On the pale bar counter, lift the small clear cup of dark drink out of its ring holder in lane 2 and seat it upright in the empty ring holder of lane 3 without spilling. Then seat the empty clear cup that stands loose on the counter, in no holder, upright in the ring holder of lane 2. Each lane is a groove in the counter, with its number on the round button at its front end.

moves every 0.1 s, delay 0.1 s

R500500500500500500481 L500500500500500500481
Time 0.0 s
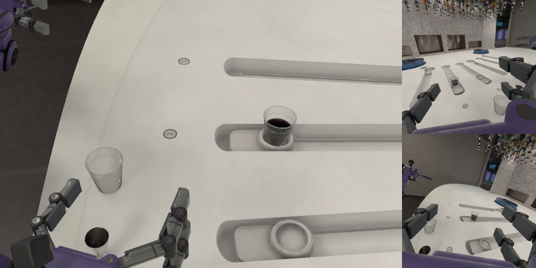C545 R480604326529507595596496471128e418670252 L432613455590508456458483411128e352682515

R502501503 L501502499500501500500
R504504507499501501500 L504505497501502500500
R508508514497504502500 L509511493502505499500
R513513523496506504500 L513517489503509498500
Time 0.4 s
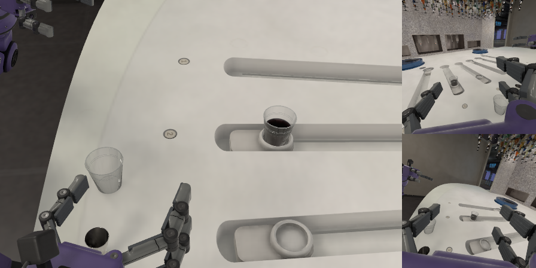C545 R482606330531510594595497469110e418669252 L434616454588508453455485412109e352684514

R518517532495507505500 L516524486504512498500
R521521539494508506500 L520529482506514498500
R523523543494509507500 L520531479507516499500
R524523544494510507500 L518531478508516501500
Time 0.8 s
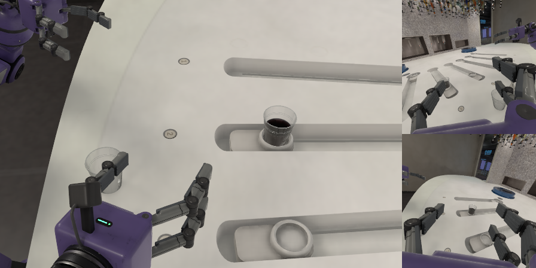C545 R491614346540521589591503458109e417657250 L442628446576511436437493423109e357692511

R523523542494510506500e507459503 L516529479509515502500
R521522538494510505500e524479514 L513526479510514502500
R522522538494509506500e538498522 L510525480510513503500
R523523541494509507500e545499530 L509525479511513504500
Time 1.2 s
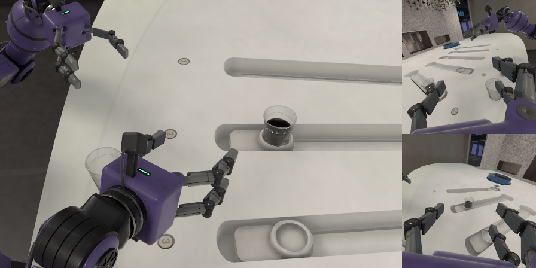C545 R500624364549534580584506446109e427647256 L448640437560523424421501438109e364689513

R524523544493510506500e546500534 L507523479512512504500
R523522545493510506500 L505522480513512505500
R523522544493510506500 L503520480513511506500
R523523543493510506500 L501518480514511506500
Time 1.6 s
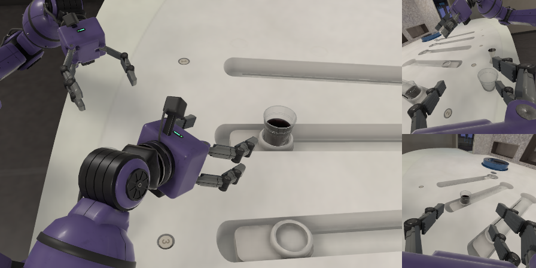C545 R511635383556547568575508434109e447648273 L451649427543541420411505455109e372677517

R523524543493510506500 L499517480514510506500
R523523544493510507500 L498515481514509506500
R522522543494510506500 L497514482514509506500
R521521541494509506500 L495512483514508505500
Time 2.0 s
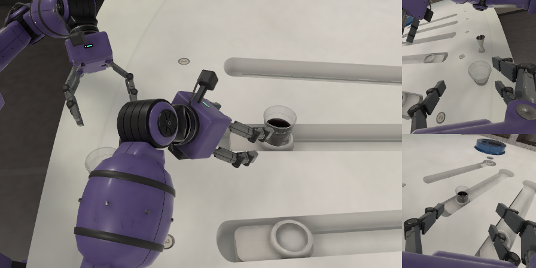C545 R521645402559559555563507423109e462647296 L450657418526561425405504470109e381655519

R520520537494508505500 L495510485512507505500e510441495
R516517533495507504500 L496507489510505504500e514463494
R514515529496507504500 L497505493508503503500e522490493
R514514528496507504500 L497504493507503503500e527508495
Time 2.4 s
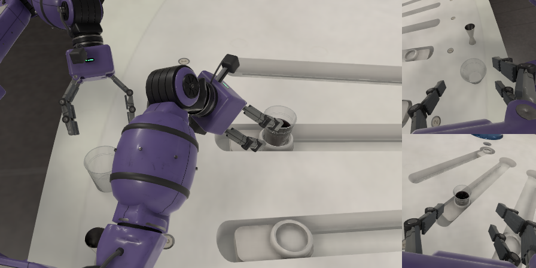C545 R528653416560567543554506416109e468645316 L449660413516574435402502478109e388639516

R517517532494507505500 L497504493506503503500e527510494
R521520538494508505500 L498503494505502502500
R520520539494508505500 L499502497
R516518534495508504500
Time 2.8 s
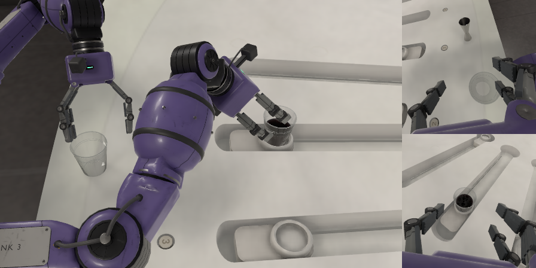C545 R537661431558576530544502410109e469642340 L448662411511579440402500482109e397642514

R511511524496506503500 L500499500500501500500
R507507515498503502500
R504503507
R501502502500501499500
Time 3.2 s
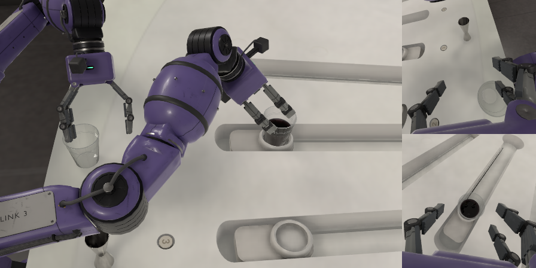C545 R540665439556579524539500408109e467641353 L448662411511579440402500483109e397643514

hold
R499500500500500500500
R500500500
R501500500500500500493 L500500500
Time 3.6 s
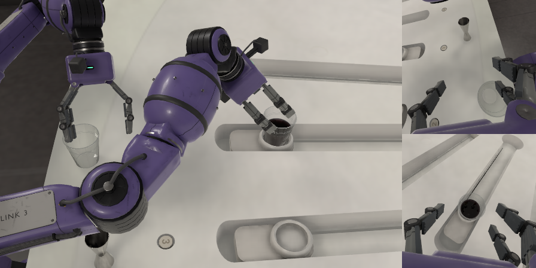C545 R540665439557579524539500408109e467641353 L448662411511579440402500483109e397643514

R501501501 L497500503
R501502501 L493500507
R502504501 L490500511
R503505500500500500504 L488500514e458467506
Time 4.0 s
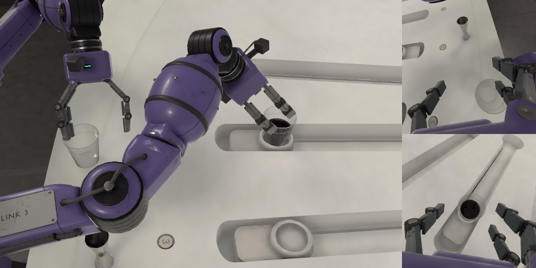C545 R541666439557579524539500408102e467641353 L445662414511579440402500482109e391639515

R503506500 L486501514e447443497
R503507500 L484501516e438426485
R506512501 L479500522e433430476
R510517501 L479499527499499500493e434449476
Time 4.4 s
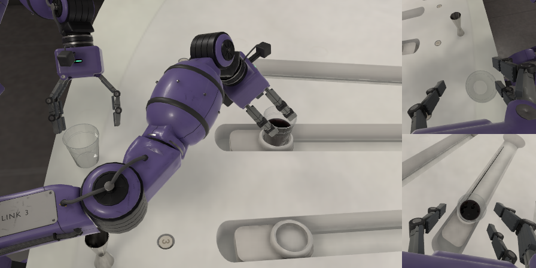C545 R543669439557579524539500408103e467643354 L438662421510579440401500483109e365612510

R509519502 L483505520499499500500e458476484
R510518503 L490513507
R511518502 L497522495501500500504
R510516501 L501528487
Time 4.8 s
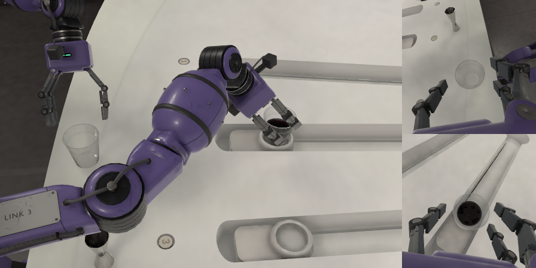C545 R547678440557579524539500408102e467646357 L433668425512579439402500482102e355606506

R508513501 L502529484
R505510502 L502525485
R503507501 L502518489
R502503500 L501510494500500500500
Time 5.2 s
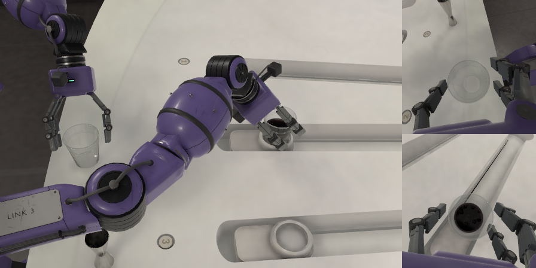C545 R550682441557579524539500408103e466648359 L434678418511579439402500482103e365610510

hold
L500501500
R500500500500500500471 L500500500500500500471
hold
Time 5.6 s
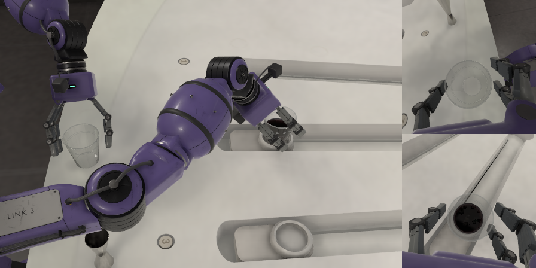C545 R550682441557579524538500408102e466648359 L434679418511579439402500482103e366611510

hold
hold
hold
hold
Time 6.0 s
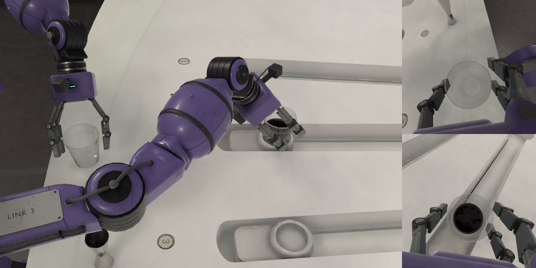C545 R550683441557579524538500408083e466648359 L434679418511579439402500482078e366611510

hold
hold
L500501500500500500495
R500500500500500500495
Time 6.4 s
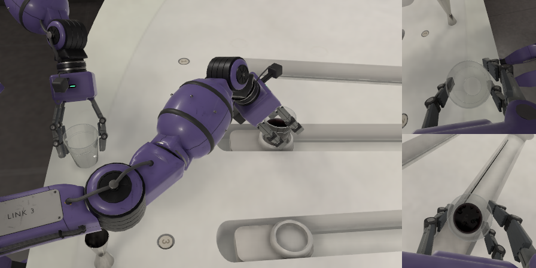C545 R550682441557579524538500408076e466648359 L434679418511579439402500482076e366611510

hold
hold
hold
hold
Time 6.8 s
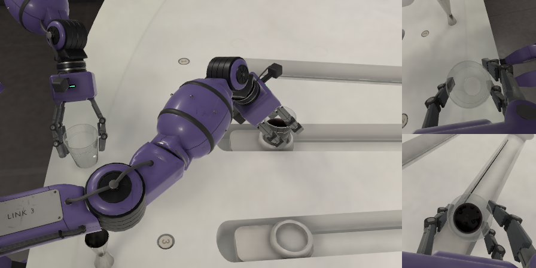C545 R550682441557579524538500408075e466648359 L434679418511579439402500482074e366611510

hold
R501496500 L500497500
R501491500 L500492500
R500483500 L500484500
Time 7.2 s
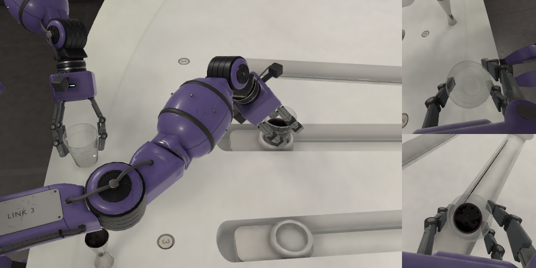C545 R550681441557579524539500408074e466647359 L434678418511579439402500482074e365611510

R499478500 L500479500
R499480499 L500482500
R500487500 L500489500
R501495500 L500495500
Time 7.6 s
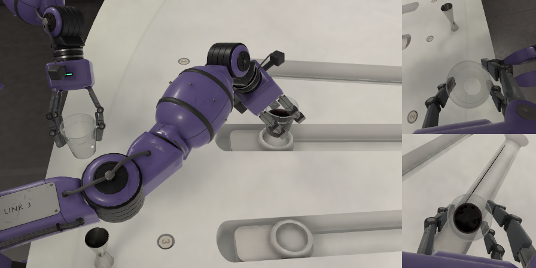C545 R550673440557579524538500408074e465643360 L434670418511579440402500482074e363609509

hold
R499499500
hold
L501500500
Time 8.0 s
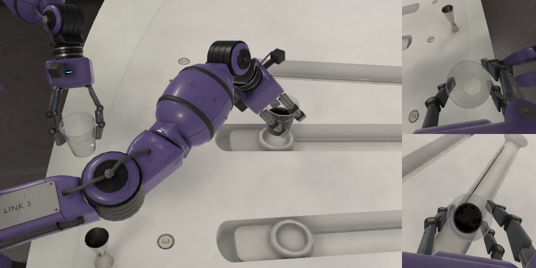C545 R550673441557579524538500408073e465643360 L434670418511579439402500482073e363609509

R500499498 L504499500500499500500
R500499495 L509499501500497500500
R500498490 L516498503500495500500
R500497486 L524497504500492500500
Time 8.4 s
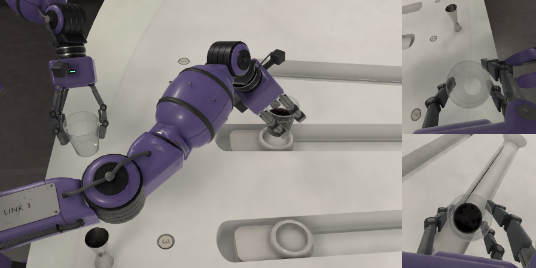C545 R550672438557579524538500408073e466643357 L438669419514579440402500478073e366611510

R500497481 L534497506500489500500
R499497476 L542497507500486500500
R500497471 L548496508500484500500e546563516
R500497468 L552496509500483499500e550561507
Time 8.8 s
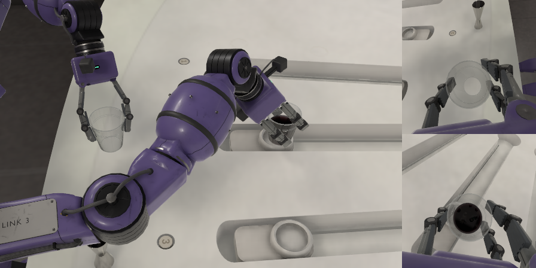C545 R550671428557578524538500408073e469644346 L455668422524579443409499459073e380629516

R499497466500501501500 L554497508500482499500e546543498
R499497465 L553498508501482499500
R499498466 L552498508501482499500
R500499466 L553499509500482499500
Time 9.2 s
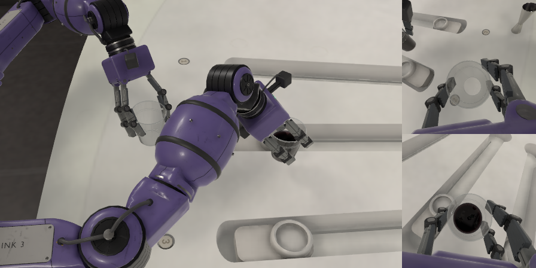C545 R550670413557579524538500407073e470646332 L479667426538579452422499437073e399644513

R500500466 L553499510500482499500
R499501466500501500500 L553500510501482499500
R499501466 L553501509501482499500
R499502466 L552501509501482499500
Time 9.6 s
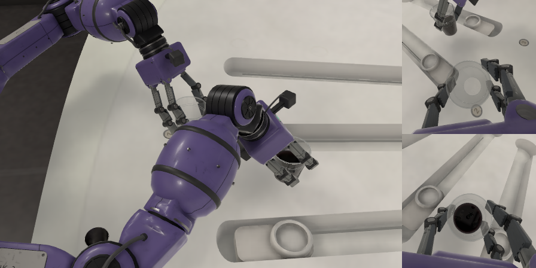C545 R549670398558578523537500407073e468647318 L502667431549579464442499419073e414650507

R500504466 L552502509501483499500
R499504466 L552503509501483499500
R499504466 L552504510500482499500
R499505468499501500500 L552504510500482499500
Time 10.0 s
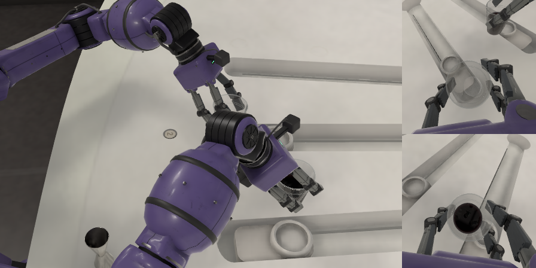C545 R549672383558578523537500407073e465649305 L525669435557579478465499406073e428652497

R499506471 L549504509501484499500
R500505475 L545504508501485499500
R500505479 L536503507501487498500
R500503484 L528503505501490498500
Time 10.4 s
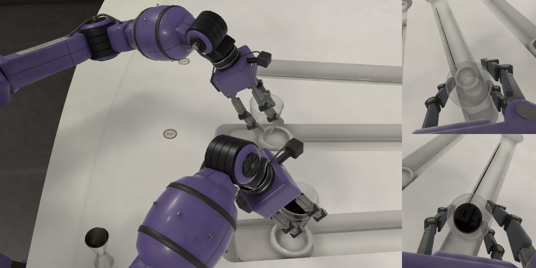C545 R549675372558579522536500407073e462651296 L544671439560579491487499401073e439653485

R499502490 L519501504501494499500
R499501494 L512500503501496499500
hold
hold
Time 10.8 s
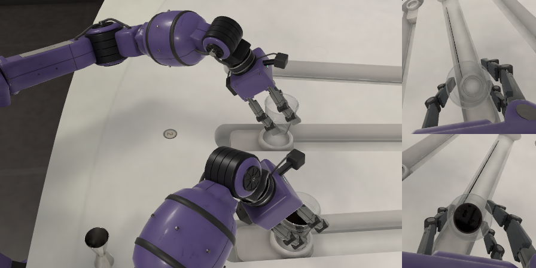C545 R549676369558579522536500407073e461651294 L550672440561579496494500400073e443652481

R500499500
L500500500
R500500500
R500503500
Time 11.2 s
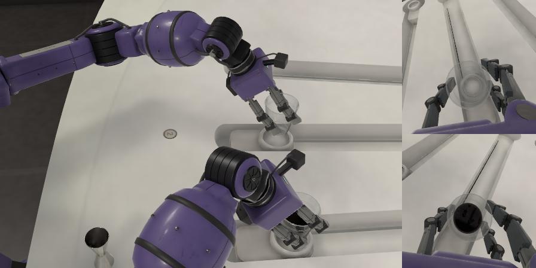C545 R549676369558579522536500407073e461651294 L550672440562579496493500400073e443652481

R500507500
R500510500
R500512500
R499512500
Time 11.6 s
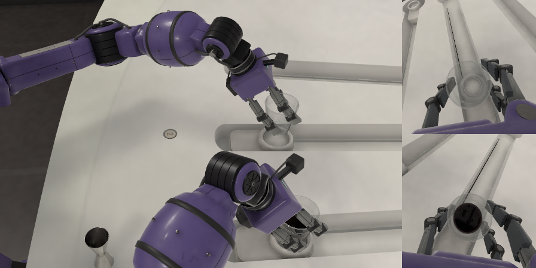C545 R549680369558579522536500407073e461653294 L550672440562579496493500400073e443652481

R499508500
R500504499
hold
hold
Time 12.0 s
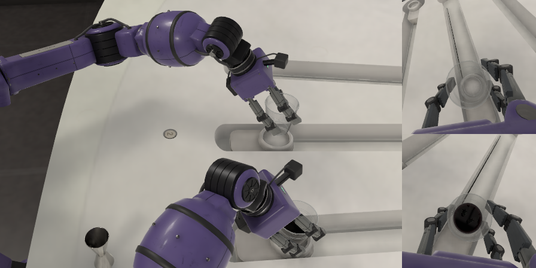C545 R549682369558579522536500407073e460654293 L550672440562579496493500400073e443652481

R500500500500500500526 L500502500
L500505500
L501510501
L501513501
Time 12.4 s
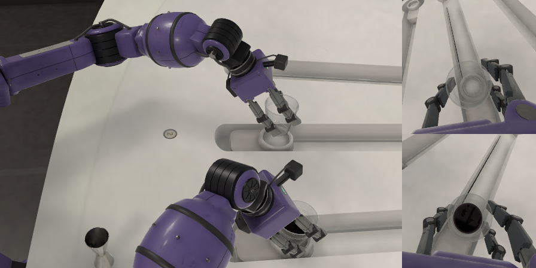C545 R549682369558579522536500407091e460655293 L550674440562579496493500400073e442653481

L500513500
L500512500
L500511500
L500511500
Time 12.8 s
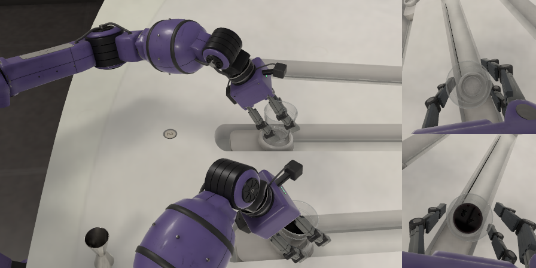C545 R549682369558579522536500407102e460654293 L550679440562579496493500400073e442656482

L500508500
L500506500
hold
hold
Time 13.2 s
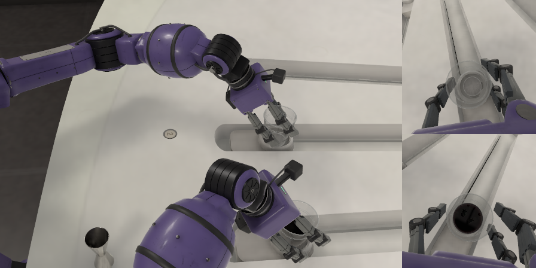C545 R549682369558579522536500407102e460654293 L550682440562579496493500400073e441657482

hold
R496495499 L500500500500500500527
R492488497
R485477494
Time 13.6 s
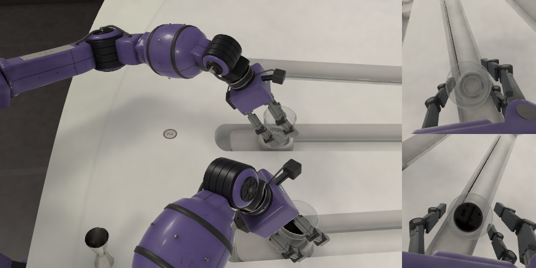C545 R548680368558578522536500407102e460653292 L550682440562579496493500400073e441657482

R477468491
R470463489
R466463487500500501500
R466466487
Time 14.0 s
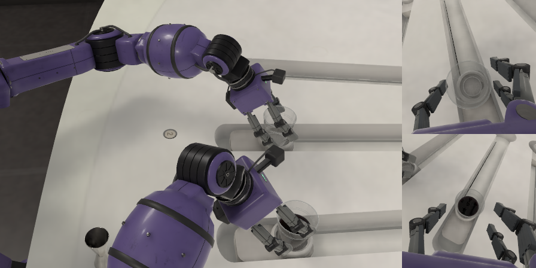C545 R535665363558578522536500407102e455647284 L550682440562579496493500400103e441657482

R469470489500500501500e487480483
R477479492e490484488
R486487495e495493494 L500499500
R494495498 L497496500
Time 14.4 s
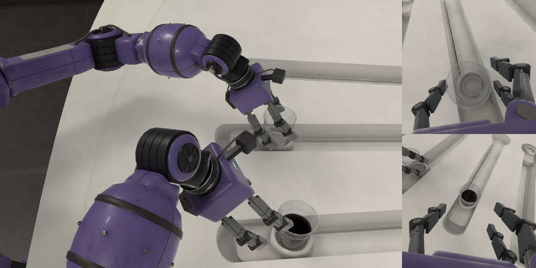C545 R525655359558578522536500407102e451641279 L550682440562579496493500400103e441657482

L492489501
L484476502
L475468502
L468463502e487480517
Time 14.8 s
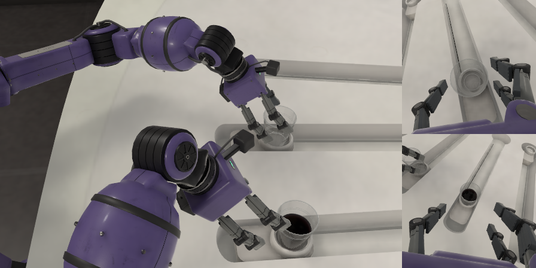C545 R525655359558579522536500407102e451641279 L543673441562578496493500400103e438653486

L464463503
L464466503
L467471502
L476479501
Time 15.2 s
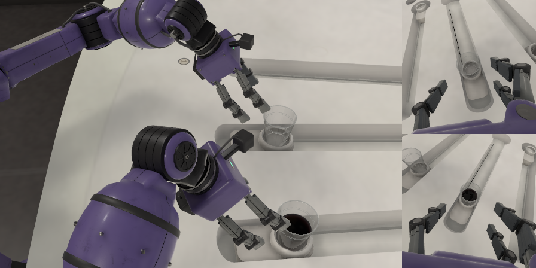C545 R525655359557579522536500407102e451641279 L528658442562578496493500400103e432646493

L485487501
L494495501
hold
L500500500
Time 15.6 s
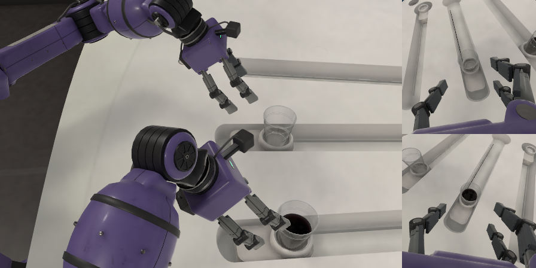C545 R525655359557579522536500407102e451641279 L524655442562579496493500400103e430644495

hold
hold
hold
hold
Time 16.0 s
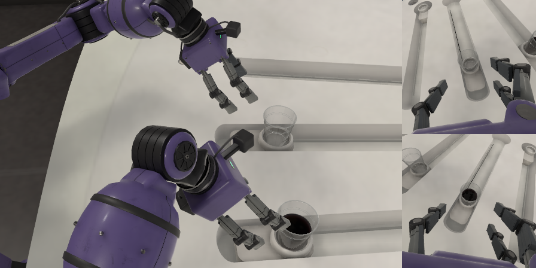C545 R525655359558579522536500407102e451641279 L524655442562579496493500400103e430644495

hold
hold
hold
hold
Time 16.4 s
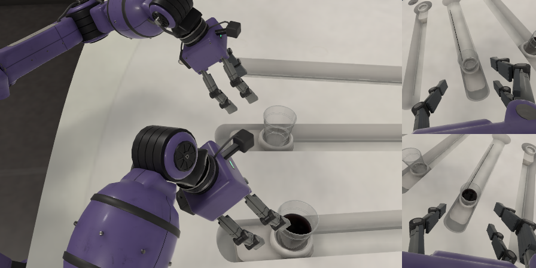C545 R525655359558579522536500407102e451641279 L524655442562579496493500400103e430644495

hold
